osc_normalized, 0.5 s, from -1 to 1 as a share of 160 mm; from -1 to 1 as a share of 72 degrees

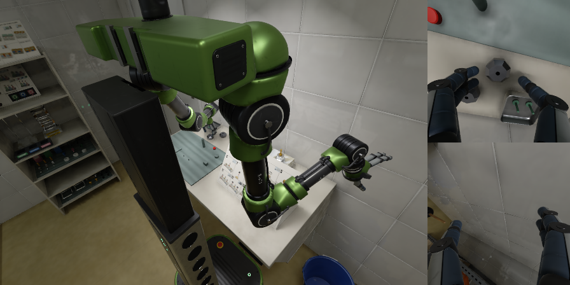R 539 -436 294, 78 -37 -50, 51 -9 86, 126, tips 0 -75 146, 12 74 147, -12 74 147. L 525 548 59, 0 0 -100, -12 99 0, 68, tips 0 43 146, 12 -42 146, -12 -42 146. Base. Camera -224 -472 939, 48 63 -61, 73 -67 -12

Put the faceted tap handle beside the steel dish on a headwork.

[0.000, 0.000, 0.000, 0.000, 0.000, 0.000, -1.00, 0.000, 0.000, 0.000, 0.000, 0.000, 0.000, 0.000, 0.000, 0.000, 0.004, -0.007, -0.233, 0.000, 0.000, 0.000, -0.08, 0.000, 0.000, 0.000, 0.000, 0.000, 0.000, 0.000, 0.000, 0.000, 0.000, 0.000, 0.000]
